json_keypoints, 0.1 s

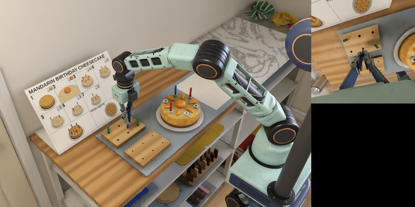R 561 221 117, 1 0 -100, -1 -100 0, 8. Base. Camera -165 855 1016, 51 -57 -65, -74 -67 1
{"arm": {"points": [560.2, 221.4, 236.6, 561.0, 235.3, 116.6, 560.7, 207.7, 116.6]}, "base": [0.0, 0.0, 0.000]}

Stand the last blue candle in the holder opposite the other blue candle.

{"arm": {"points": [560.4, 220.1, 273.6, 560.9, 230.1, 153.6, 560.7, 210.1, 153.6]}, "base": [-0.2, 0.1, 0.000]}
